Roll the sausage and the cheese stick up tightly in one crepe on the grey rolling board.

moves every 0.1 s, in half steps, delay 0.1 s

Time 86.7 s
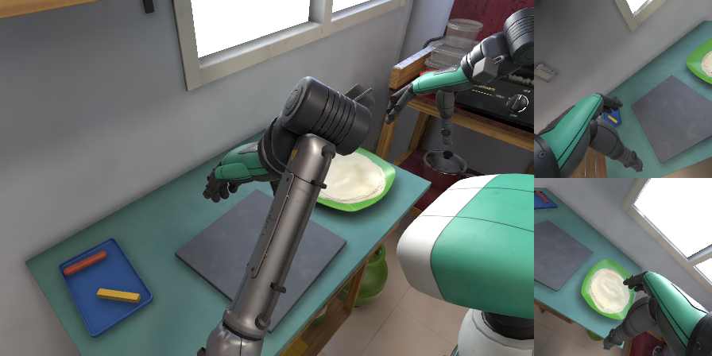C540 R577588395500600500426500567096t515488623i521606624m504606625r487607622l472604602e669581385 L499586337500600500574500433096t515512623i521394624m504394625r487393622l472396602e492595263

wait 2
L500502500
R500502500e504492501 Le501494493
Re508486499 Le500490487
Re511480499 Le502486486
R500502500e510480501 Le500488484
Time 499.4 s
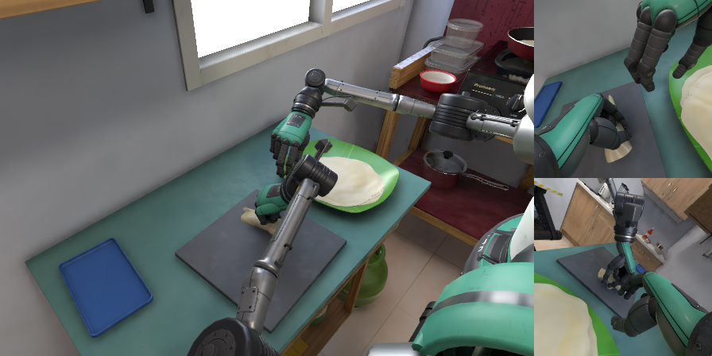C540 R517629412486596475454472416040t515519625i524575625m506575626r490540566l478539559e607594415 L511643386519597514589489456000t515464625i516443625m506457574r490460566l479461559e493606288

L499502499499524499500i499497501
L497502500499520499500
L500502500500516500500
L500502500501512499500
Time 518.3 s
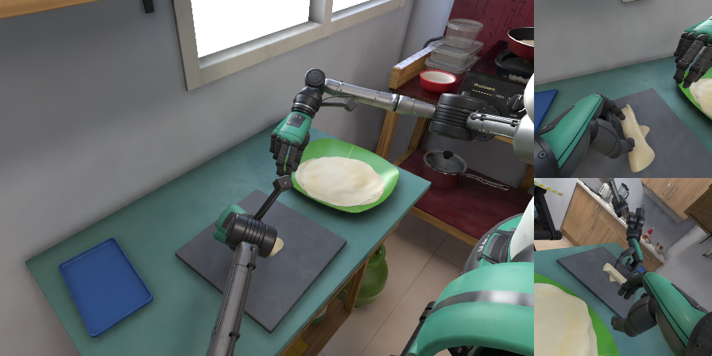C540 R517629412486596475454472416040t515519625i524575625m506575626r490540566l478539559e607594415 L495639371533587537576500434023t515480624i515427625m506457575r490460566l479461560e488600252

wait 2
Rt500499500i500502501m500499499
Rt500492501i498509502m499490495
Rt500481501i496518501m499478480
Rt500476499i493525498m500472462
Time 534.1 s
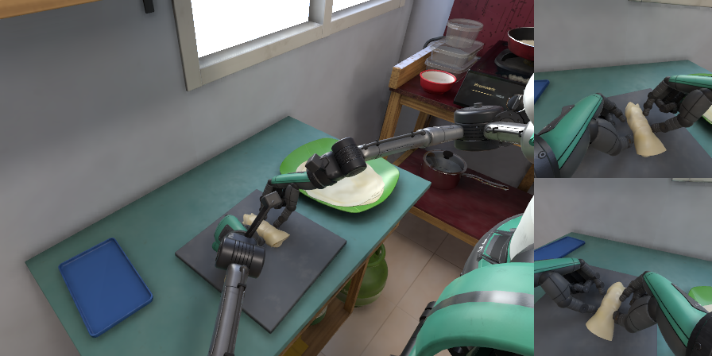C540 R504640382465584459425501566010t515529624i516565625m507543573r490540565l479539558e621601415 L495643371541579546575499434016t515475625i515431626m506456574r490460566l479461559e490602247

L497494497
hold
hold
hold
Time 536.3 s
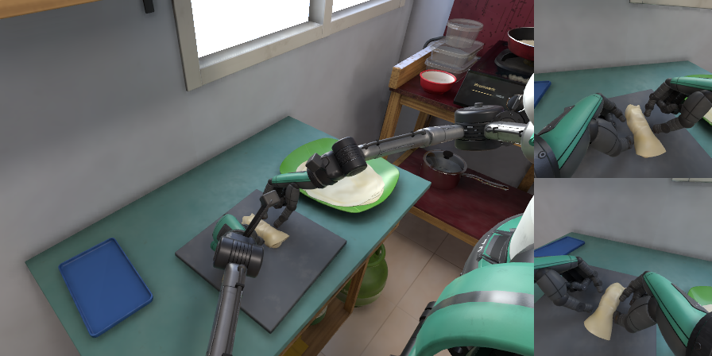C540 R505640383465584459425501566010t515529624i516565625m507543573r490540565l479539558e622601415 L494642370541579546575499434017t515476625i515431626m506457574r490460566l479461559e490601247

R504494504i500503500
R504494504i500501500
R505494503
R505494503
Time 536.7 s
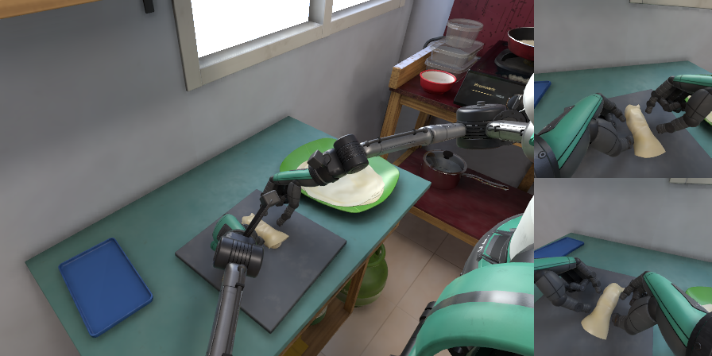C540 R505639383465584459425501566016t515525624i515569625m506543574r490540566l478539559e623600415 L494642370541579546575499434017t515476625i515431626m506457574r490460566l479461559e490601247

R504494504
R504494504
hold
R503496503
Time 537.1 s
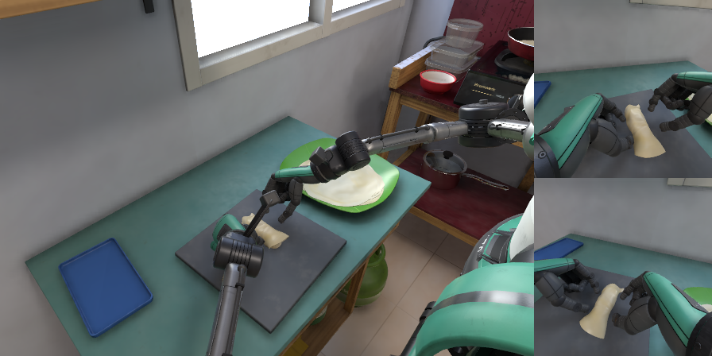C540 R507638385465584459425501566016t515525624i515569625m506543574r490540566l478539559e624599416 L494642370541579546575499434017t515476625i515431626m506457574r490460566l479461559e490601247

hold
hold
hold
R505494503t500499500 L497498497
R509488508501502499500t500498500i500501500 L493496493
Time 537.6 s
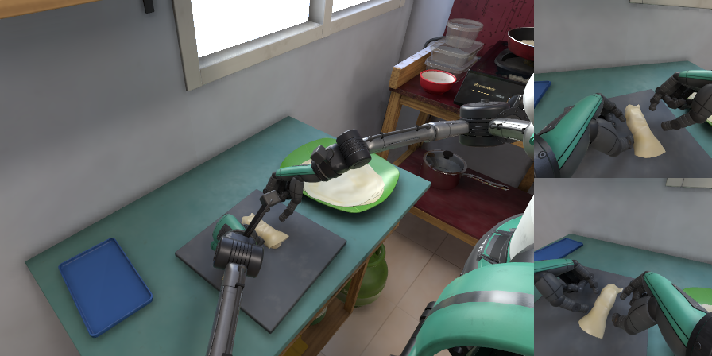C540 R507637385465584459425501566016t515525624i515569625m506543574r490540566l478539559e624599416 L494642370541579546575499434017t515476625i515431626m506457574r490460566l479461559e490601247

R513482515503502497500 L491492490
R516478518502502496500t500497500i500503500 L488492487t500501500i500499500
R520478522503502495500t500498500 L487490485e495480486
R523480525504500496500t500498500e519474510 L487490482t500501500
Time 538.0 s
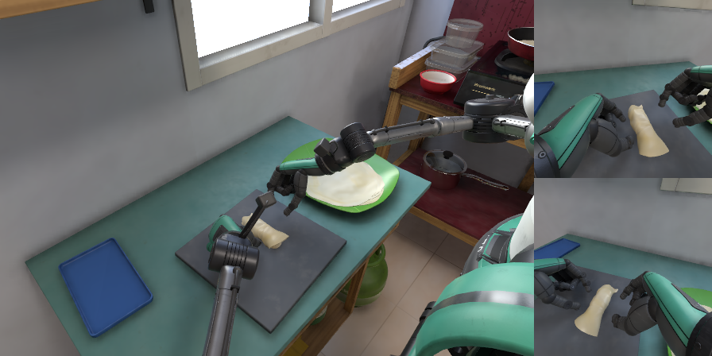C540 R510634388466585460426501567019t515523624i516571625m506543574r490540566l478539559e627596417 L492640368541579546575499434017t515476625i515431626m506457574r490460566l479461559e490599245

R524488527504500496500t500498500i499501500 L487490482t500502500i500498500
R525494528504500496500t500497500i499502500 L490492485t500501500i500499500
R527498527t500498500 L491490487t500504500i500496500
R528496529502500496500t500498500i500502500 L489490488t500501500i500499500
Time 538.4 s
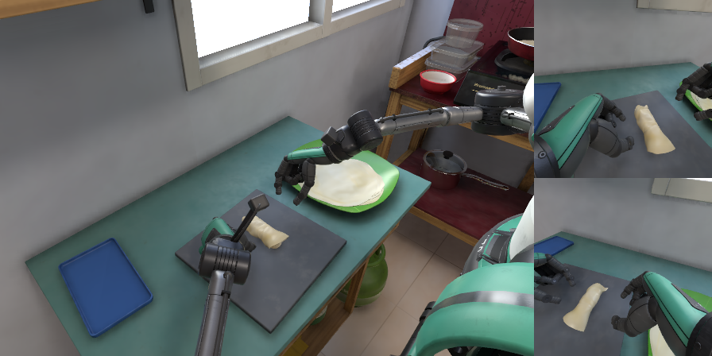C540 R515632394468588463426502567023t515520624i515573625m506543574r490540566l478539559e631592418 L489639365541579546575499434020t515477625i515429626m506456574r490460566l479461559e489595242

R531498529503500495500t500498500i500502500 L489490488t500505500i500496499
R531498529504500496500t500498500i500502500 L489492488t500501500i500499499
R530498527504500496500t500498500i500502500 L489492488t500506500i500495500
R530498527503500495500t500498500i500502500 L489490488t501502500i500498500
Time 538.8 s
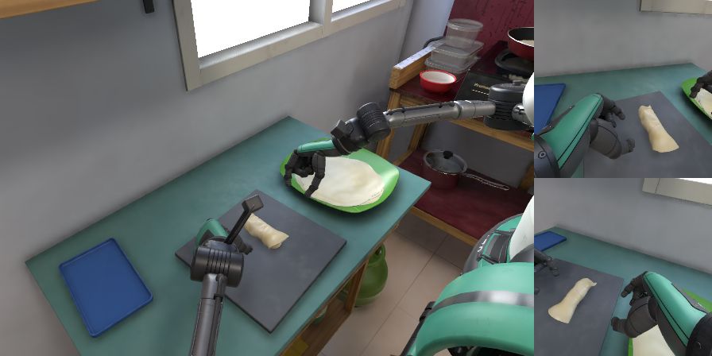C540 R521631400471589465426502567027t515518624i515576625m506543574r490540566l478539559e638589419 L487637362541579546575499434025t515481625i515425625m506456574r490460566l479461559e489593239

R531498529503500495500t500498500i500502500 L489490488t501506500i500494500
R534498529t500498500i500502500 L488490487t500502500i500498500
R534500529503498497500t500498500i500502500 L488492487t500505500i500495500
R531500529504498496500t501498500i500502500 L488492487t500502500i500498500
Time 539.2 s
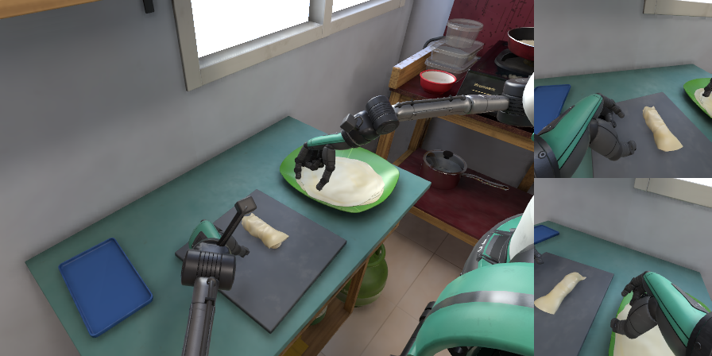C540 R527631405473591467426503568030t514516624i515578625m506543574r490540566l478539559e645586418 L485635360541579546575499434032t515485625i515421625m506456574r490460566l479461559e489591237

R529498530503500495500t501498500i500502500 L487492485t500505500i500495500
R529496530503500495500t500498500i500502500 L487492485t500502500i500498500
R529498530504500496500t500497500i500502500 L487490485t500505500i500495500
R531502532503500497500i500502500 L487488485t500503500i500498500
